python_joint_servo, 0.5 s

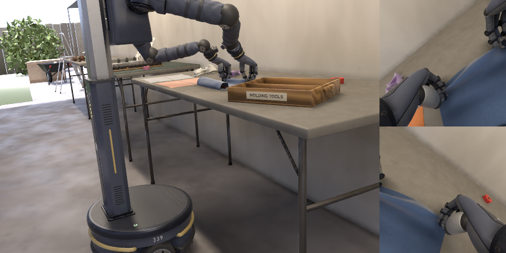R joints 70 31 -100 88 35 -55 83, 604 -105 831, -1 7 -100, 100 -3 -1, 0, tips 16 45 122, 21 56 125, 4 55 124, -12 52 121, -28 54 109. L joints 32 19 -47 90 12 -69 46, 586 86 817, 1 -7 -100, -100 2 -1, 0, tips 16 -43 122, 21 -57 125, 4 -55 124, -12 -53 122, -28 -55 109. Torso joints 738. Base. Camera -417 -1678 1086, 39 89 -25, 91 -42 -8
right.servo_j([1.228, 0.538, -1.742, 1.537, 0.605, -0.964, 1.450])
right.gripper.move(0.000)
right.move_thumb(0.016, 0.045, 0.122)
right.move_index(0.021, 0.056, 0.125)
right.move_middle(0.004, 0.055, 0.124)
right.move_ring(-0.012, 0.052, 0.121)
right.move_little(-0.028, 0.054, 0.109)
left.servo_j([0.557, 0.339, -0.813, 1.571, 0.212, -1.209, 0.810])
left.gripper.move(0.000)
left.move_thumb(0.016, -0.043, 0.122)
left.move_index(0.021, -0.057, 0.125)
left.move_middle(0.004, -0.055, 0.124)
left.move_ring(-0.012, -0.053, 0.122)
left.move_little(-0.028, -0.055, 0.109)
torso.move(0.738)
base.move(0.000, 0.000, 0.000)

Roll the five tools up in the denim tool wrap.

right.servo_j([1.256, 0.572, -1.725, 1.628, 0.610, -1.029, 1.458])
right.move_thumb(0.017, 0.054, 0.118)
right.move_index(0.020, 0.048, 0.122)
right.move_middle(0.004, 0.054, 0.124)
right.move_ring(-0.012, 0.053, 0.121)
left.servo_j([0.580, 0.344, -0.798, 1.614, 0.248, -1.281, 0.796])
left.move_thumb(0.017, -0.053, 0.118)
left.move_index(0.021, -0.048, 0.122)
left.move_middle(0.004, -0.053, 0.123)
